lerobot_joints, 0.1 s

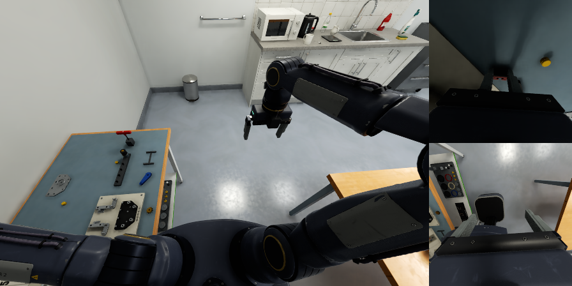R joints -4 7 13 97 -21 83 20, 394 -206 370, 0 0 -100, 0 -100 0, 110. L joints 76 51 -45 78 56 66 10, 5 657 17, 22 -15 -96, 56 83 0, 29. Torso joints 586. Base. Camera 47 -4 774, 62 -5 -78, -8 -100 0
{"right_j1.pos": -3.6, "right_j2.pos": 7.3, "right_j3.pos": 12.7, "right_j4.pos": 96.5, "right_j5.pos": -21.0, "right_j6.pos": 82.8, "right_j7.pos": 20.2, "right_grip.pos": 100, "left_j1.pos": 76.4, "left_j2.pos": 50.9, "left_j3.pos": -45.4, "left_j4.pos": 77.8, "left_j5.pos": 55.6, "left_j6.pos": 66.1, "left_j7.pos": 10.2, "left_grip.pos": 27, "t1.pos": 585.9, "forward.pos": 0.0, "left.pos": 0.0, "turn_left.pos": 0.0}

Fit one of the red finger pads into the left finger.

{"right_j1.pos": -3.6, "right_j2.pos": 7.3, "right_j3.pos": 12.7, "right_j4.pos": 96.5, "right_j5.pos": -21.0, "right_j6.pos": 82.8, "right_j7.pos": 20.2, "right_grip.pos": 100, "left_j1.pos": 75.7, "left_j2.pos": 50.3, "left_j3.pos": -45.7, "left_j4.pos": 78.2, "left_j5.pos": 55.2, "left_j6.pos": 66.0, "left_j7.pos": 10.2, "left_grip.pos": 0, "t1.pos": 586.0, "forward.pos": 0.0, "left.pos": 0.0, "turn_left.pos": 0.0}
